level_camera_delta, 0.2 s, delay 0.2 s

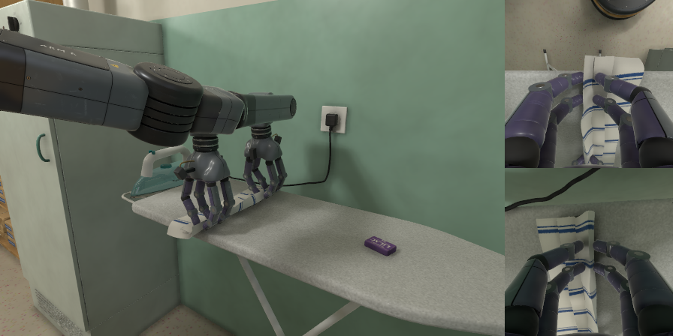R 45 332 914, 10 99 13, 80 0 -60, 14, tips 22 -17 176, 22 16 175, -22 15 176, -22 -16 175. L -109 334 702, 0 100 0, -81 0 59, 14, tips 22 18 176, 22 -15 176, -22 -17 176, -22 16 176. Camera 1240, 0 27 96, 100 -1 0

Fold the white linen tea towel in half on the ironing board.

R500501500500500500490t500506499i500492499m500492498r500508499 L500502500500500500487t500493500i500508500m500506500r500494500
